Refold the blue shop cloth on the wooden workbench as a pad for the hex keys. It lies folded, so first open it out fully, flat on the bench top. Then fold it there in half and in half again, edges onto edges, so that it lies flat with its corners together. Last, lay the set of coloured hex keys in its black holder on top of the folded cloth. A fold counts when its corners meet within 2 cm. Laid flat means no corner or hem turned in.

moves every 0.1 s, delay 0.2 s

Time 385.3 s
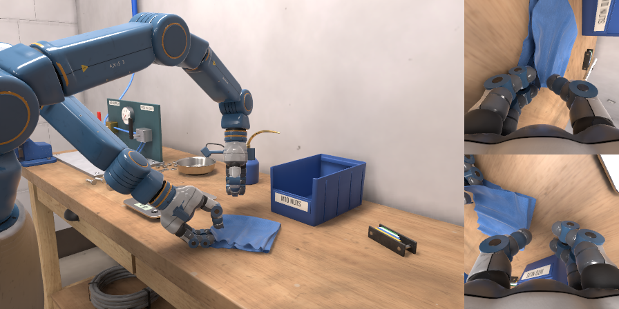C513 R502582482499597474503526596025t500475616i515523617m485523618e465493439 L488592441574565518564424512014t500519616i515482617m485482617e387509437

L495500499e499497501
L491500498
L490500497
L490499497
L490499497
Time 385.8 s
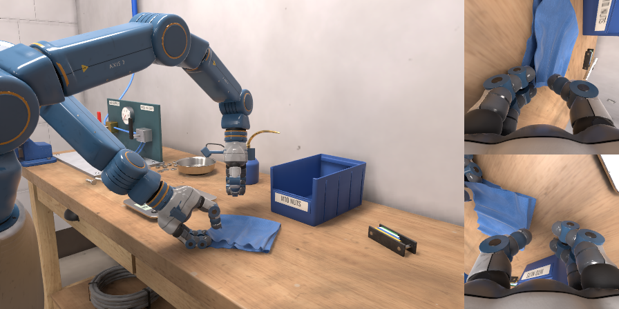C513 R502582482499597474503526596025t500475616i515523617m485523618e465493439 L486593441574565518563424512015t500520616i515482617m485482617e386508439

L491499497
L491497497500499501500
L491494497499498504500
L490488495498498507500
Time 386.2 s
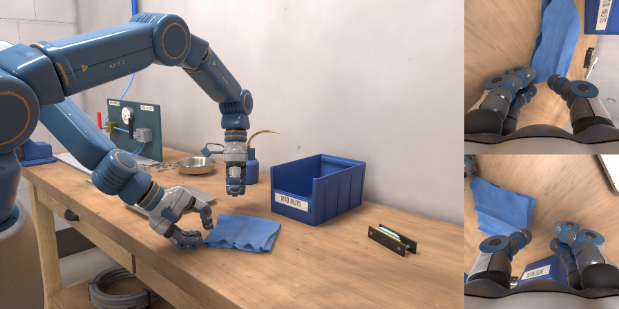C513 R502582482499597474503526596025t500475616i515523617m485523618e465493439 L481592439574565519564424512015t500520616i515482617m485482617e383507441

L490483494497496509500
L491483495497496509500
L493486496498497508500
L497492498
